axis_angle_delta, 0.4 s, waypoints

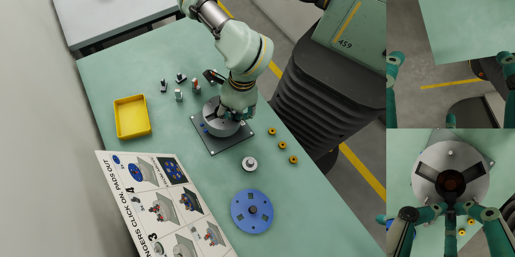R 444 -153 120, 0 0 -100, -94 34 0, 9, tips 0 -13 145, 11 7 145, -9 6 144. L 487 304 217, 0 0 -100, 0 -100 0, 142, tips 0 82 147, 71 -41 147, -71 -41 147. Base. Camera 731 3 689, -28 -34 -90, -68 73 -6

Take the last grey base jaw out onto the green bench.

right position: 0.0 0.0 1.0; gripper: 0.0; thumb: 0.0 0.7 -0.3; index: -0.8 -0.7 -0.4; middle: 0.6 -0.3 -0.3
left position: 0.0 0.0 0.0; rotation: 0.25 -0.96 0.12 0.1
base: 0.0 0.0 0.0
